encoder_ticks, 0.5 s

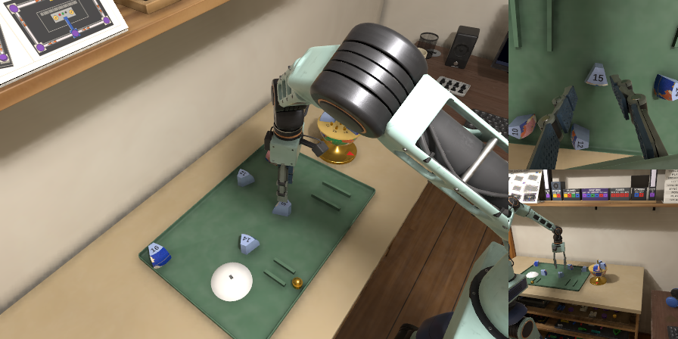R joints -24 53 -48 99 49 51 112, 534 -89 102, 0 -1 -100, -39 92 0, 54. Torso joints 431. Base. Camera 198 425 791, 45 -53 -72, -78 -63 -3
1774,2651,1503,3177,2607,2630,3319,54,431,0,0,2048

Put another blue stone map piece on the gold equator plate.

1781,2666,1520,3178,2624,2613,3315,54,431,0,0,2048
